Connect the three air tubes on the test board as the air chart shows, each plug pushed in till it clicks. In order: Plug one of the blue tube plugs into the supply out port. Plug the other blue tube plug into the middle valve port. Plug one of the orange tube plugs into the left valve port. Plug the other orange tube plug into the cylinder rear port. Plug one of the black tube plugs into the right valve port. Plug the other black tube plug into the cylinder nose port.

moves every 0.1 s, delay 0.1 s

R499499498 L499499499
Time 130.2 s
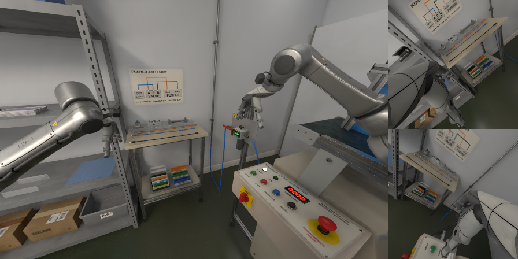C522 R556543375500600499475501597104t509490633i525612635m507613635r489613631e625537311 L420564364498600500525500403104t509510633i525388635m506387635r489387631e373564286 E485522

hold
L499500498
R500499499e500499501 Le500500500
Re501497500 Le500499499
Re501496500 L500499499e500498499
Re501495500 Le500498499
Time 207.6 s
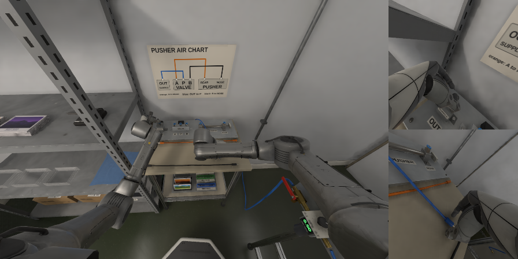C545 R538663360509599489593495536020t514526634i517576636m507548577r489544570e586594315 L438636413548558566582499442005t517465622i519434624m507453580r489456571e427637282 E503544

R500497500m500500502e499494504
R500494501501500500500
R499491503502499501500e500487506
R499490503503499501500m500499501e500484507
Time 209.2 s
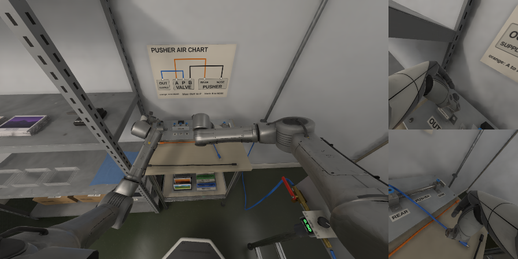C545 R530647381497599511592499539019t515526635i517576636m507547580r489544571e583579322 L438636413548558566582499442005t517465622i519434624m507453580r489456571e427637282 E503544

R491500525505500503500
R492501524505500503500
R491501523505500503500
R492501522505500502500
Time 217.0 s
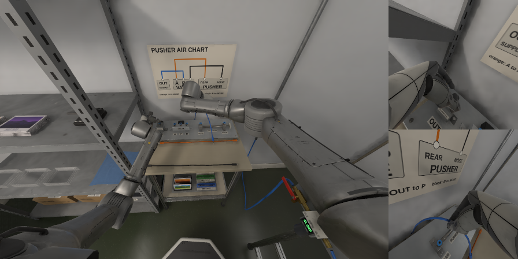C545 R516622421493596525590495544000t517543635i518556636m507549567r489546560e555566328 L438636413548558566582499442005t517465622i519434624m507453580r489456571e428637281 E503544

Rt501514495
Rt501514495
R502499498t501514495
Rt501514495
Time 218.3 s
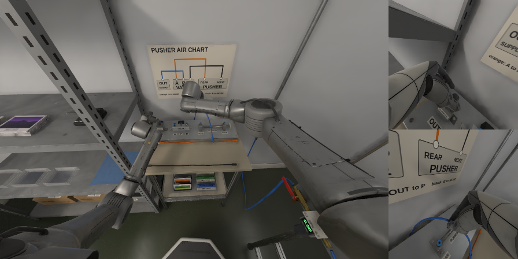C545 R516622421493596525590495544000t517543635i518556636m507549567r489546560e555566328 L438636413548558566582499442008t517466624i518431626m507453580r489456571e428637281 E503544

Rt501514495 Lt494537505i500469504
Rt501514495 Li501483499
Rt501514495 Lt498511498i500492498
Rt501514495 Lt499505499
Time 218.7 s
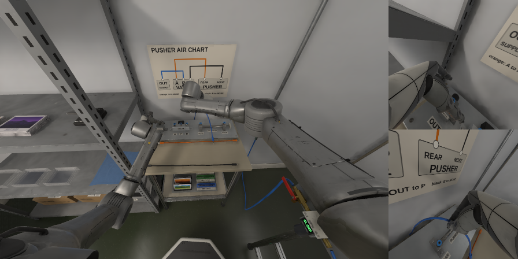C545 R516622421493596525590495544000t517543635i518556636m507549567r489546560e555566328 L438636413548558566582499442067t509505634i516392636m507453580r489456571e428637281 E503544

Rt501514495 Li500497499
R501498498t501514495 Lt501496500i500503501
R501495498t501514495 L501498497t501492501i500507501
R501493498499500499500t501514495 L501497496t502490501i500510501
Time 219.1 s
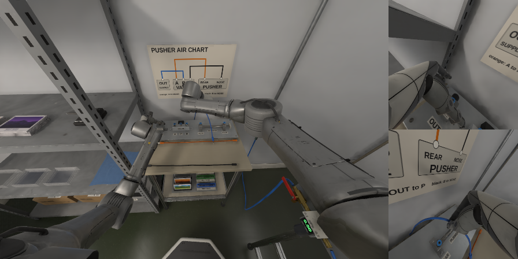C545 R516622421493596525590495544000t517543635i518556636m507549567r489546560e555566328 L438636413548558566582499442071t509509633i516389635m507453580r489456571e428637281 E503544

R501491498t501514495 L501497494500500501500t502490500i500510500
R501490498t501514495e494492502 L502497494t502490500i500510500
R501489498499500500500t501514495 L502496493499500501500t502491500i500510500
R501488497498500499500t501514495 L502496492499500501500t502491500i500510500
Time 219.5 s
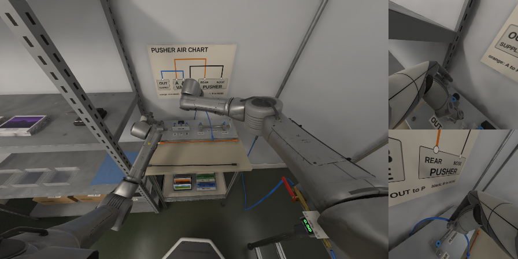C545 R516619421494597524589494544000t517543635i518556636m507549567r489546560e555563328 L438636411547559566582499442054t511497634i516401636m507453580r489456571e428638280 E503544

R501487497498499499500t501514495 L502496491500500502500t502490500i500510500
R501485497498499499500t501514495 L502495490500500502500t502490500i500510500
R501485497498500499500t501514495 L502494490t502491500i500505500
R501484496498500499500t501514495 L502494490499500501500i500505500
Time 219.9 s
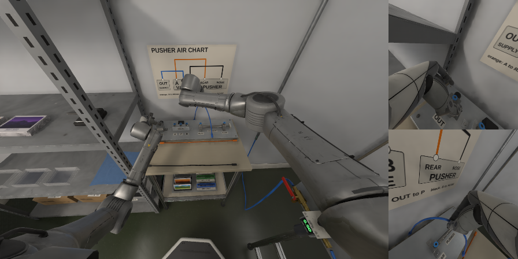C545 R516615421495597522589494545000t517543635i518556636m507549567r489546560e555560329 L439635408546560565582500442036t513485634i516414636m507453580r489456571e427639278 E503544

R501483496498499498500t501514495 L503495489499500502500t500499500
R501482496t501514495 L503494488499500502500t500499500i500503500
R500482496498498498500t501514495 L503494487499500502500i500505499
R500482495498498498500t501514495 L502494487499500502500t500501500i500501500
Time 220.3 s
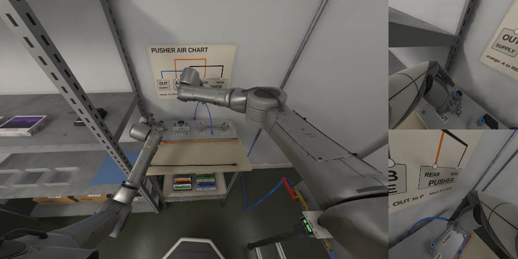C545 R516608420497598519589493546000t517543635i518556636m507549567r489546560e554556329 L439633403544562565582502442026t514479634i516420636m507453580r489456571e427640276 E503544

R500482495499498498500t501514495 L503494487499500502500t500499500
R501482494499498498500t501514495 L503494487499500502500e496502497
R501482494499498498500t501514495 L503494487499500502500
R500482494499498498500t501514495e499488500 L502494488499500502500e498500500
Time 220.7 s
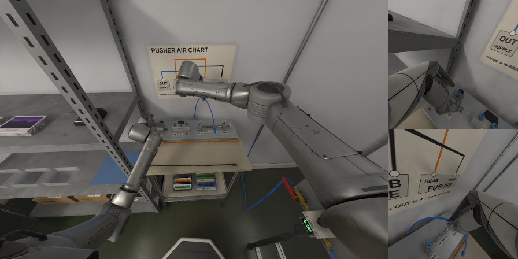C545 R516600418500599517587492549000t517543635i518556636m507549567r489546560e555552329 L440630398542564564582503443025t514478634i516421636m507453580r489456571e427641273 E503544

R499481494499496498500t501514495 L503494488499501502500
R498480492500495497500t501514495 L503494488499501502500
R497479491500494497500t501514495 L503494488500500502500
R495478490499492497500t501514495 L503494489500500502500
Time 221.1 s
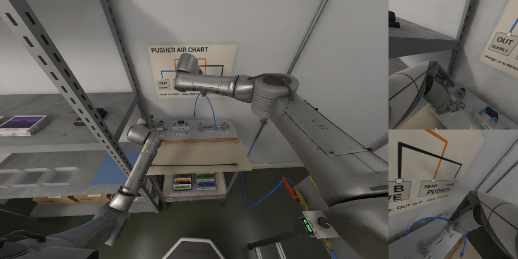C545 R515594416502599516584490553000t517543635i518556636m507549567r489546560e557547329 L441629394541566563581504442025t514478634i516421636m507453580r489456571e426642271 E503544

R494479490499490498500t501514495 L503494489499500502500
R493479490499489498500t501514495 L503495490
R492481490499489498500t501514495 L503495490499500501500
R492484489500489497500t501514495e506488499 L502496491
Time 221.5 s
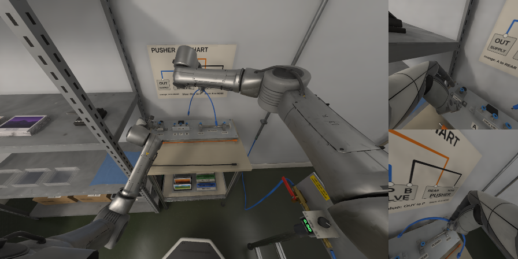C545 R512584412504599516575486565000t517543635i518556636m507549567r489546560e561542329 L442626389539568562581506442025t514478634i516421636m507453580r489456571e426642269 E503544

R492487490500488497500t501514495 L502496492500500502500
R491490490499488498500t501514495 L502496492
R492494491499489499500t501514495 L502496493499500501500
R491497492499490499500t501514495 L502497494
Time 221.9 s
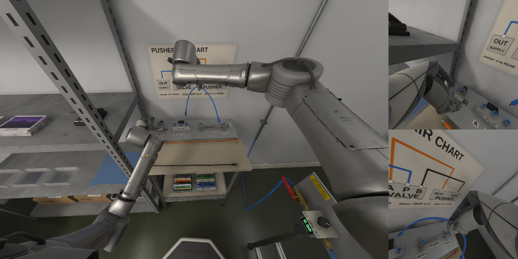C545 R508579409506599516562484576000t517543635i518556636m507549567r489546560e564537329 L442625386538569562581507442025t514478634i516421636m507453580r489456571e426643268 E503544

R491499493499490498500t501514495 L502497495500500501500
R491499493500490498500t501514495 L501498496500500501500
R491499493501490499500t501514495
R490499493501490499500t501514495
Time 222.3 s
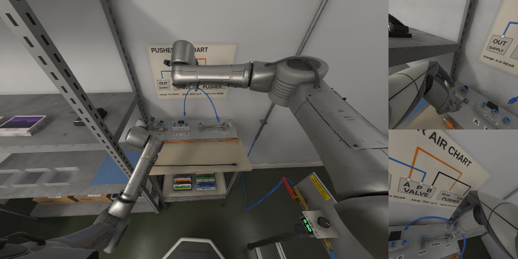C545 R504578406506598516550483585000t517543635i518556636m507549567r489546560e566537329 L442625384537570562581508442025t514478634i516421636m507453580r489456571e427643267 E503544

R490499494501490499500t501514495
R490499494500490499500t501514495
R491499494501491499500t501514495e503498499
R490499493501491500500t501514495
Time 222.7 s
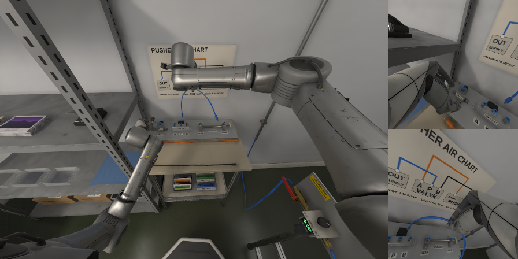C545 R499578404506598518537481591000t517543635i518556636m507549567r489546560e568537329 L442625384537570562581508442025t514478634i516421636m507453580r489456571e426643267 E503544

R491499494501491500500t501514495
R491498495501491500500t501514495
R491499496501492500500t501514495
R491499496501492500500t501514495
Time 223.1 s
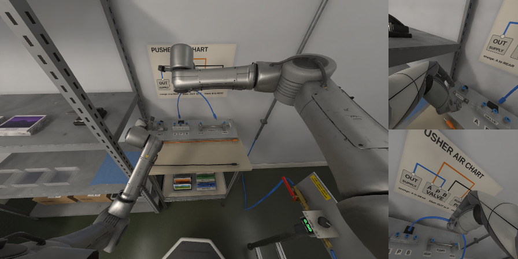C545 R495578402504598520526479594000t517543635i518556636m507549567r489546560e569536328 L442624384537570562581508442025t514478634i516421636m507453580r489456571e427643268 E503544

R490499496501492500500t501514495
R492499496502493499500t501514495
R492499496501494500500t501514495
R493499496501494500500t501514495
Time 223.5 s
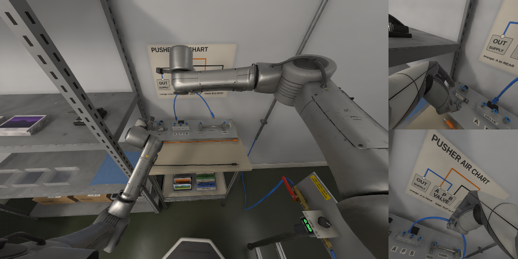C545 R490578401503597522513477597000t517543635i518556636m507549567r489546560e569536328 L442624384537570562581508442025t514478634i516421636m507453580r489456571e426643268 E503544

R494499497501494500500t501514495
R495499497501495500500t501514495
R496499497501496500500t501514495
R496499497501496500500t501514495
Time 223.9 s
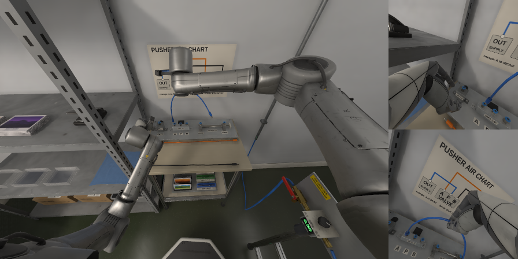C545 R487578400501597524505476597000t517543635i518556636m507549567r489546560e570537328 L442624384537570562581508442025t514478634i516421636m507453580r489456571e426643268 E503544

R497499498501496501500t501514495
R498499498500497501500t501514495
Rt501514495
Rt501514495
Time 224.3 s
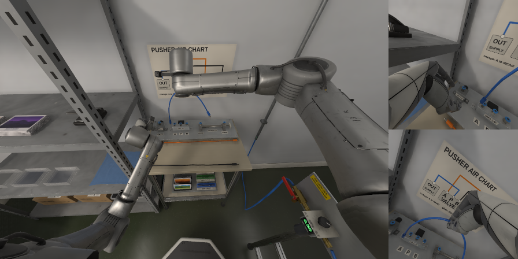C545 R485578400500597525500475597000t517543635i518556636m507549567r489546560e570537328 L442624384537570562581508442025t514478634i516421636m507453580r489456571e427643268 E503544

R501498499t501514495
Rt501514495
Rt501514495
Rt501514495
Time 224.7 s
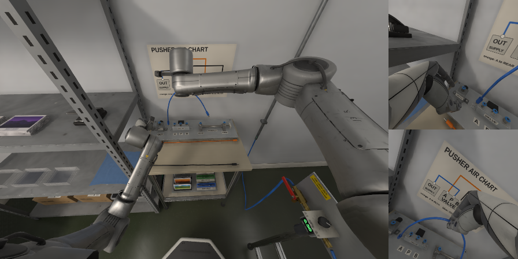C545 R485578400499597524500476597000t517543635i518556636m507549567r489546560e570537328 L442624384537570562581508442025t514478634i516421636m507453580r489456571e427643268 E503544

Rt501514495 L502498498
Rt501514495
Rt501514495
Rt501514495
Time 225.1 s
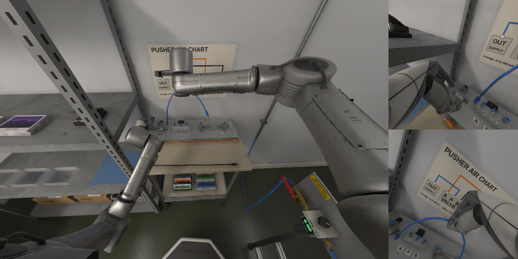C545 R485578400499597524500476597000t517543635i518556636m507549567r489546560e570537328 L443624384537570562581508442025t514478634i516421636m507453580r489456571e427643268 E503544

Rt501514495
Rt501514495
Rt501514495
Rt501514495 L501499499
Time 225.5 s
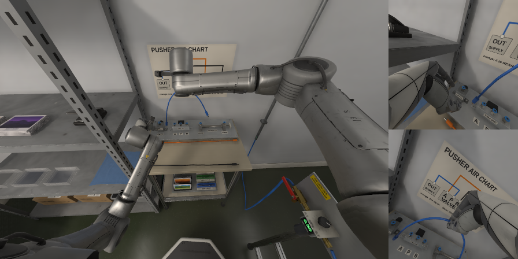C545 R485578400499597524500476597000t517543635i518556636m507549567r489546560e570537328 L443624384537570562581508442025t514478634i516421636m507453580r489456571e427643268 E503544

Rt501514495
Rt501514495
Rt501514495
Rt501514495
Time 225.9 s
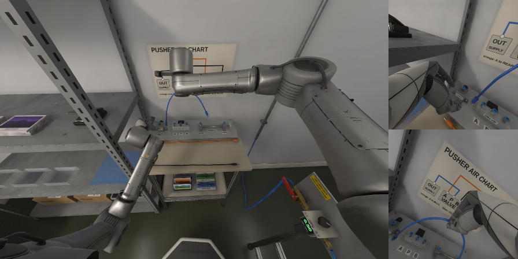C545 R485578400499597524500476597000t517543635i518556636m507549567r489546560e570537328 L443624384537570562581508442025t514478634i516421636m507453580r489456571e427643268 E503544

Rt501514495
Rt501514495 L501500499t501497500i500504500
Rt501514495 L503501500500500501500i500504499
Rt501514495 L504502501501500501500t501490498i501512497m500500498r500500498
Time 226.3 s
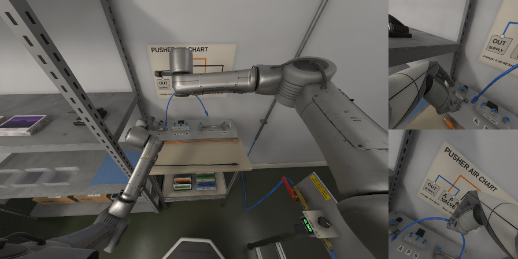C545 R485578400499597524500476597000t517543635i518556636m507549567r489546560e570537328 L443624384537570562581508442024t514477634i516422636m507453580r489456571e427643268 E503544

Rt501514495 L506504502501500502500t500499500i500501500m499500500r501500500e501498501
Rt501514495 L507506503501499502500t500497500i500503500r501500500
Rt501514495 L508506504501499502500t500492499i501507499m500500498r500500498e498498504
Rt501514495 L510506505501499502500t500501500i500498500m500500501r499500501e495498506
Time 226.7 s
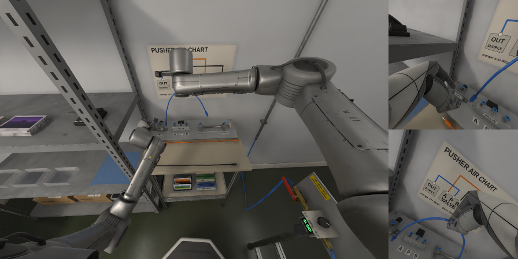C545 R485578400499597524500476597000t517543635i518556636m507549567r489546560e570537328 L445627386535570562581510443016t515472634i517427635m506453580r490457571e428643267 E503544

Rt501514495 L509507506501499503500i499495501m500500501e495497507
Rt501514495 L510507507t499506501r500500502
Rt501514495 L510506507501500502500
Rt501514495 L510505507e504498507
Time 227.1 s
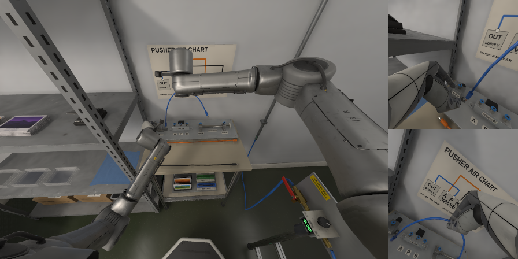C545 R485578400499597524500476597000t517543635i518556636m507549567r489546560e570537328 L448630389532570564582513444017t515473634i517426636m506453580r489457572e427643269 E503544

Rt501514495 L509504508501500501500
Rt501514495 L508503508
Rt501514495 L508503508e500496510
Rt501514495 L507502508
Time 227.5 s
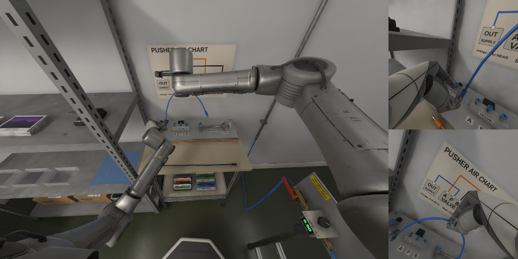C545 R485578400499597524500476597000t517543635i518556636m507549567r489546560e570537328 L452632392531570564582515444018t515474634i517426636m506453580r489456572e429642272 E503544

Rt501514495 L506501507e499495510
Rt501514495 L506500506
Rt501514495 L505500505e497495510
Rt501514495 L504499505
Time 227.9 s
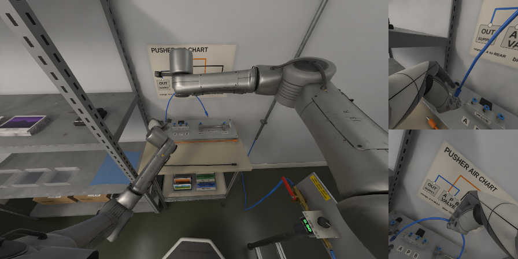C545 R485578400499597524500476597000t517543635i518556636m507549567r489546560e570537328 L454634396531570564582516444018t515474634i517426636m506453580r489456572e428640275 E503544

Rt501514495 L502499504
Rt501514495 L502499502
Rt501514495
Rt501514495
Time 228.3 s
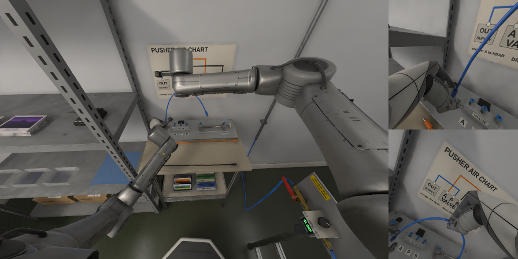C545 R485578400499597524500476597000t517543635i518556636m507549567r489546560e570537328 L456634398531570564582515444018t515474634i517426636m506453580r489456572e428639277 E503544

Rt501514495
Rt501514495
Rt501514495
Rt501514495
Rt501514495
Rt501514495
Rt501514495
Rt501514495
Rt501514495
Rt501514495
Rt501514495
Rt501514495
Rt501514495
Rt501514495
Rt501514495
Rt501514495
Rt501514495
Rt501514495
Rt501514495
Rt501514495
Rt501514495
Rt501514495
Rt501514495
Rt501514495
Rt501514495
Rt501514495
Rt501514495
Rt501514495
Rt501514495
Rt501514495
Rt501514495
Rt501514495
Rt501514495 Lt500499500i499502500
Rt501514495 L500499498t501495500i500505500
Rt501514495 L499499497
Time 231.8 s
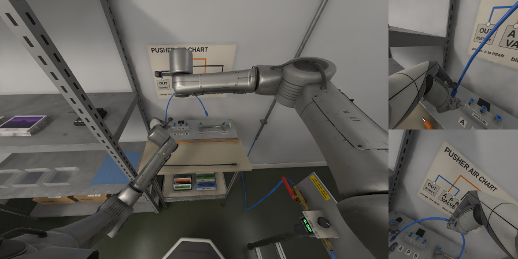C545 R485578400499597524500476597000t517543635i518556636m507549567r489546560e570537328 L456634398531570564582515444017t515473634i516426636m506453580r489456572e428639278 E503544

Rt501514495 L498499497t500498500i500503499
Rt501514495 L498499497t501492498i501509497m500500498r500500498e495499501
Rt501514495 L498499498t500499500i500501500m501500500r500500499
Rt501514495 Lt500497500i500502500
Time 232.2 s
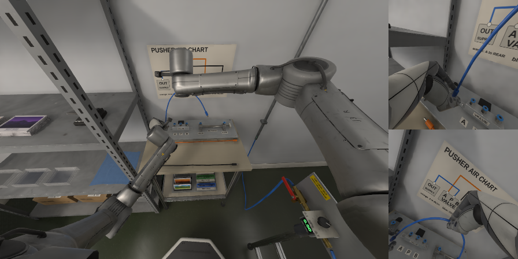C545 R485578400499597524500476597000t517543635i518556636m507549567r489546560e570537328 L455634397531570564582515444007t516466633i517434634m507453579r489456571e427639277 E503544

Rt501514495 Lt500494498i501506498m500500498r500500498
Rt501514495 Lt500501501i500498501m499500501r500500501
Rt501514495 L501499498i499496501
Rt501514495 Lt499504501
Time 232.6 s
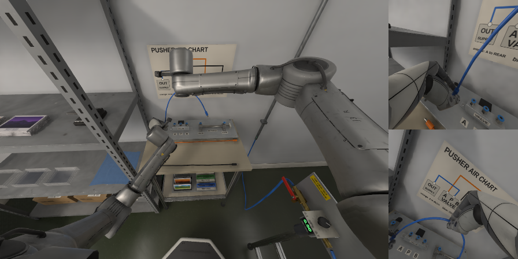C545 R485578400499597524500476597000t517543635i518556636m507549567r489546560e570537328 L454634397531570564582515444005t516465634i517434635m507453579r489457570e426639277 E503544

Rt501514495 Lt500494499i500505499m500500499r500500499
Rt501514495 Lt500498500i499500500m500500499r500500501
Rt501514495 Lt501496500i500502500r500500501
Rt501514495 Lt500497501i500502501m500500501r500500501
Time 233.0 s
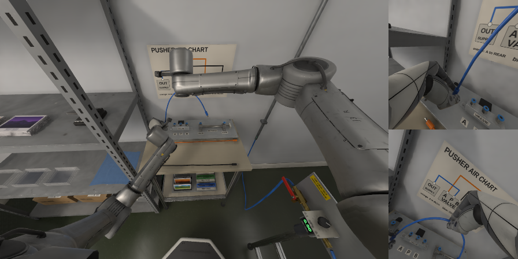C545 R485578400499597524500476597000t517543635i518556636m507549567r489546560e570537328 L454634397531570564582515444004t516464634i517434635m507453580r489457571e426639277 E503544

Rt501514495
Rt501514495 Lt501496500i501505500
Rt501514495 Lt500496499r500500499
Rt501514495 Lt501491497i501509497m500500498r500500497
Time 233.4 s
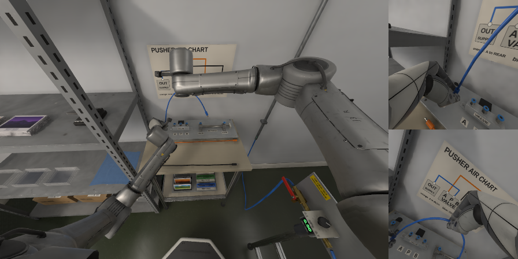C545 R485578400499597524500476597000t517543635i518556636m507549567r489546560e570537328 L454634397531570564582515444001t516462635i517436636m507453580r489457572e426639277 E503544

Rt501514495 Lt501486495i502513495m500500496r500500497
Rt501514495 Lt501486495i502514495r500500497
Rt501514495 Lt501485495i502515495m500500497r500500497
Rt501514495 Lt501485495m500500497r500500497
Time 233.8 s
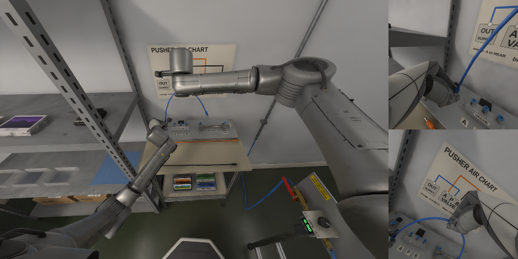C545 R485578400499597524500476597000t517543635i518556636m507549567r489546560e570537328 L454634397531570564582515444000t517461634i517437636m507453577r489456568e426639277 E503544

Rt501514495 Lt501485495m500500497r500500497
Rt501514495 Lt501485495m500500497r500499497
Rt501514495 Lt501485495m500500497r500499497
Rt501514495 Lt501485495m500500497r500499497
Rt501514495 Lt501485495m500500497r500499497
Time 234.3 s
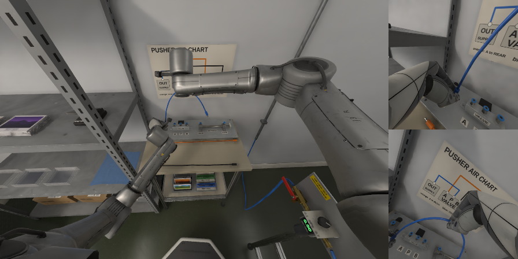C545 R485578400499597524500476597000t517543635i518556636m507549567r489546560e570537328 L454634397531570564582515444000t517461634i517437636m507453573r489456564e426639277 E503544

R500499499t501514495 L499499501t501485495m500500497
R499499500t501514495 L497499503500500499500t501485495m500500497r500499499
R497500502t501514495 L495499505500500498500t501485495m500499498r500499499
R496500503t501514495 L494499506501500497500t501485495m500499498
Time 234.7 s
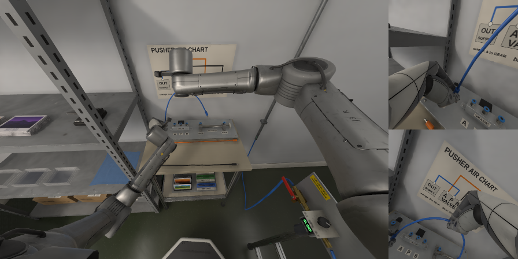C545 R485578400499597524500476597000t517543635i518556636m507549567r489546560e570537328 L454634398531570564582515444000t517461634i517437636m507452569r489455561e426639277 E503544

R495500503t501514495e490499501 L492499508501500496500t501485495
R494500504501500500500t501514495 L491499509500500496500t501485495
R493501504t501514495 L490499510500500496500t501485495
R492501505t501514495 L489498511500500496500t501485495
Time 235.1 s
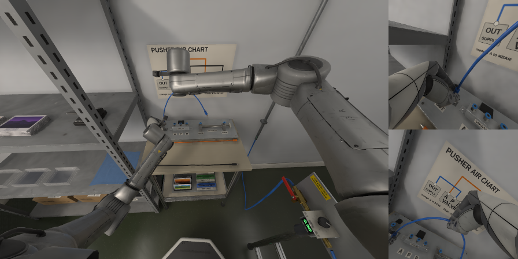C545 R482579402500597525500475597000t517543635i518556636m507549567r489546560e567537329 L451634402535568564582511444000t517461634i517437636m507451568r489454560e425638279 E503544

R492501506t501514495 L489499511500500497500t501485495
R492501507t501514495 L489500511500499497500t501485495
R492502506t501514495 L490500510500499497500t501485495
R492501506t501514495 L492500509501500497500t501485495
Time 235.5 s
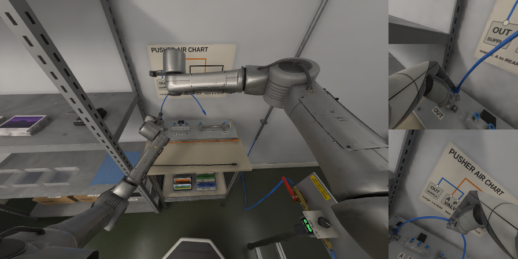C545 R479580405500597525500475597000t517543635i518556636m507549567r489546560e562538329 L446634407538566565583506444000t517461634i517437636m507451567r489454560e423636282 E503544

R492501505t501514495 L493500507501500497500t501485495
R493501505t501514495 L493502506t501485495e495494506
R493501505t501514495 L494502506500500498500t501485495
R494500505t501514495 L494503505t501485495
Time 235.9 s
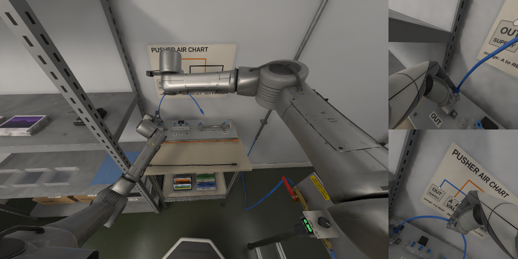C545 R475581408500597524500476597000t517543635i518556636m507549567r489546560e556539329 L443635410541564565583503445000t517461634i517437636m507451567r489454560e422635283 E503544

R494500504t501514495 L496503504500500499500t501485495
R495500503t501514495 L498502503t501485495
R497500502t501514495 L499501502t501485495
R498499501t501514495 L499500501500500499500t501485495
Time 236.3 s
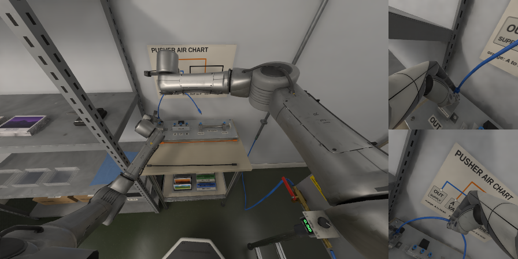C545 R472582411500597525500475597000t517543635i518556636m507549567r489546560e552540329 L440637413542564565583502444000t517461634i517437636m507451567r489454560e421634284 E503544

Rt501514495 Lt501485495
Rt501514495 Lt501485495
Rt501514495 L501499499t501485495
Rt501514495 Lt501485495
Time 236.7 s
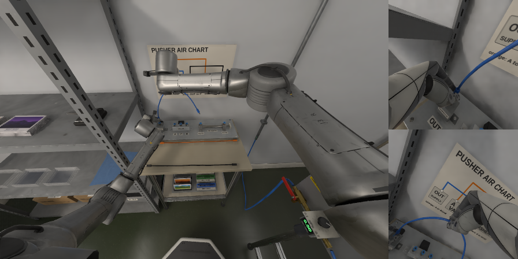C545 R471582412500597525500475597000t517543635i518556636m507549567r489546560e551541329 L440638414543563565583501444000t517461634i517437636m507451567r489454560e421634285 E503544

R501499499t501514495 Lt501485495
Rt501514495 Lt501485495
Rt501514495 Lt501485495
Rt501514495 Lt501485495
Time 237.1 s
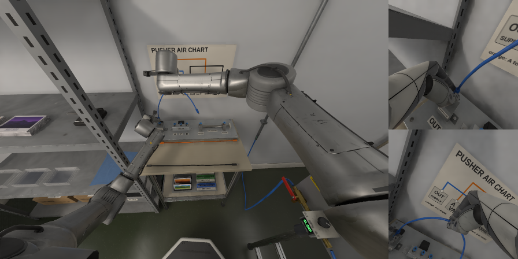C545 R471582412500597525500475597000t517543635i518556636m507549567r489546560e551541329 L439638414543563565583501444000t517461634i517437636m507451567r489454560e421634285 E503544

Rt501514495 Lt501485495
Rt501514495 Lt501485495
Rt501514495 Lt501485495
Rt501514495 Lt501485495
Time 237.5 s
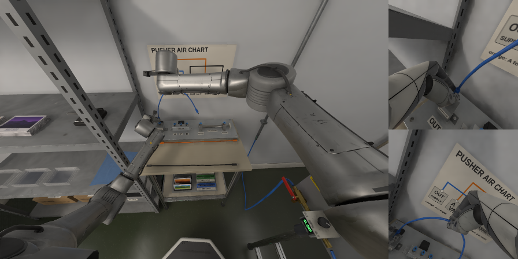C545 R471582412500597525500475597000t517543635i518556636m507549567r489546560e551541329 L439638414543563565583501444000t517461634i517437636m507451567r489454560e421634285 E503544

Rt501514495 Lt501485495
Rt501514495 Lt501485495
Rt501514495 Lt501485495
Rt501514495 Lt501485495
Rt501514495 Lt501485495
Rt501514495 Lt501485495
Rt501514495 Lt501485495
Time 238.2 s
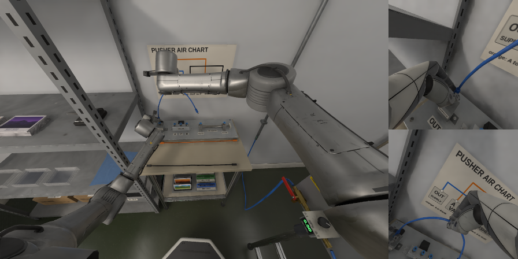C545 R471582412500597525500475597000t517543635i518556636m507549567r489546560e551541329 L439638414543563565583501444000t517461634i517437636m507451567r489454560e421634285 E503544

Rt501514495 Lt501485495
Rt501514495 Lt501485495
Rt501514495 Lt501485495
Rt501514495 Lt501485495
Rt501514495 Lt501485495
Rt501514495 Lt501485495
Rt501514495 Lt501485495
Rt501514495 Lt501485495
Rt501514495 Lt501485495
Rt501514495 Lt501485495
Rt501514495 Lt501485495
Rt501514495 Lt501488496i502511496
Rt501514495 Lt500492498i501507498
Rt501514495 Lt501493498i501506498m500500501r500500501
Rt501514495 Lt501493498m500500502r500500502
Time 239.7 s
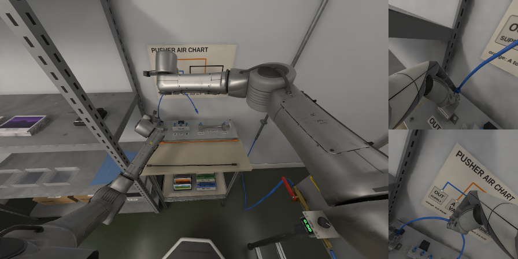C545 R471582412500597525500475597000t517543635i518556636m507549567r489546560e551541329 L439638414543563565583501444000t517461634i517437636m507451567r489454560e421634285 E503544

Rt501514495 Lt501492498
Rt501514495 Lt501492498m500501502
Rt501514495
Rt501514495
